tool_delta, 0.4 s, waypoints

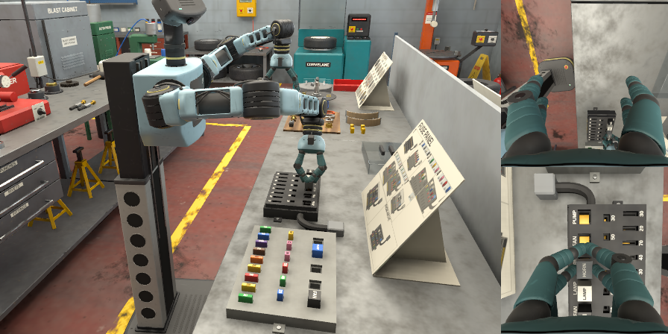R 175 527 1103, -8 90 -42, -98 0 19, 0, tips 19 -3 130, 19 6 132, -19 17 131, -19 -17 131. L 116 345 1554, 0 100 0, 98 0 -19, 112, tips 19 66 131, 19 -66 131, -19 -66 131, -19 66 131. Base. Camera 1473, 0 40 92, 100 1 0

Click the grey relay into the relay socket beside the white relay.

R501500502500499501500t500526481i500459465m500460473r500541473 L499500500 B500500500
